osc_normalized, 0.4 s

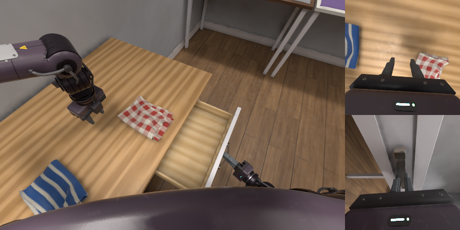R 347 -287 720, 83 54 -11, 8 8 99, 10. L 475 249 964, 8 13 -99, 84 -54 0, 43. Base. Head -6 57. Camera 124 -7 1476, 54 -5 -84, -10 -100 0

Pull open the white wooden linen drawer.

[-0.036, -0.052, 0.000, 0.000, 0.000, 0.000, 0.99, 0.000, 0.000, 0.000, 0.000, 0.000, 0.000, 0.22, 0.000, 0.000, 0.000, 0.000, 0.000]
